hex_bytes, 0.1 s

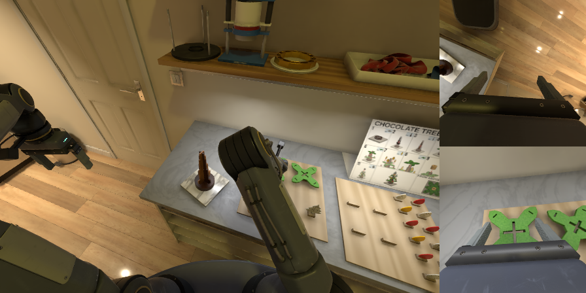R 261 645 546, 26 64 72, 94 0 -34, 96. L -472 421 334, 0 100 0, -100 0 -3, 110. Base. Camera 1585, 0 71 70, 100 0 0

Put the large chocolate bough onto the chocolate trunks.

7E97FF8138008008001F7800800800800800800000800800800
